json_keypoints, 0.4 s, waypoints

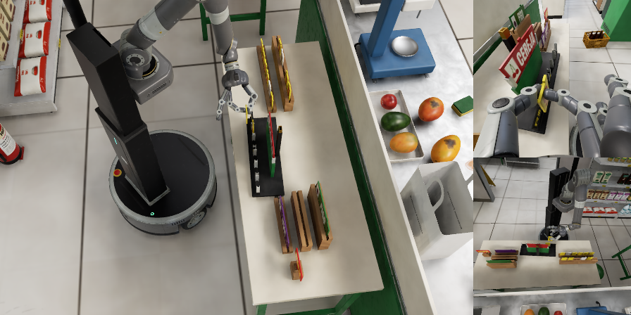R 283 -366 172, -36 -75 -55, -87 49 -10, 0, tips 0 -28 175, 30 103 172, 0 -6 164, -30 103 172. Base. Camera -464 -1206 1798, 31 37 -87, 75 -66 -1
{"arm": {"points": [326.3, -275.3, 237.9, 291.9, -370.8, 173.1, 274.5, -361.0, 171.1], "thumb": [0.0, -27.6, 175.0], "index": [30.3, 103.0, 172.0], "middle": [0.0, -6.2, 164.0], "ring": [-30.3, 103.0, 172.0]}, "base": [0.0, 0.0, 0.000]}

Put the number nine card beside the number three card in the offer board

{"arm": {"points": [290.3, -343.4, 230.7, 255.1, -438.6, 165.9, 237.8, -428.7, 163.8], "thumb": [0.0, -8.8, 167.3], "index": [30.3, 103.2, 172.0], "middle": [0.0, -18.2, 155.7], "ring": [-30.3, 103.2, 172.0]}}
